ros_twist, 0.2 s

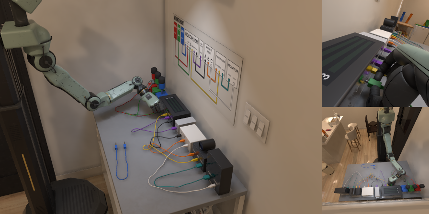R 735 31 828, 42 -20 -89, 6 -97 24, 3, tips 22 40 128, 24 69 131, 8 55 75, -14 52 67. Base. Camera 211 -1566 1894, 26 81 -52, 95 -32 -1

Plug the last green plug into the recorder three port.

twist: {linear: {x: 0.011, y: -0.003, z: 0.000}, angular: {x: 0.00, y: 0.00, z: 0.00}}
gripper: {position: 0.000}
thumb: {thumb_x: 0.000, thumb_y: 0.000, thumb_z: 0.000}
index: {index_x: 0.000, index_y: 0.000, index_z: 0.000}
middle: {middle_x: 0.000, middle_y: 0.000, middle_z: 0.000}
ring: {ring_x: 0.000, ring_y: 0.000, ring_z: 0.000}
cmd_vel: {linear: {x: 0.000, y: 0.000}, angular: {z: 0.00}}
